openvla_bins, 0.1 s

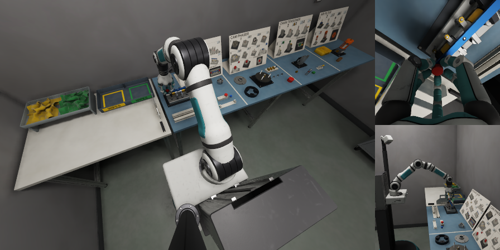R -149 -255 920, 0 50 87, 14 86 -49, 29, tips 0 -21 146, 22 -7 147, 13 18 147, -13 19 146, -21 -7 147. Base. Camera 783, 0 -50 -87

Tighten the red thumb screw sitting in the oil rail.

128 128 128 128 132 135 32 128 129 128 127 128 128 127 127 128 128 127 128 129 129 128 128 128 128
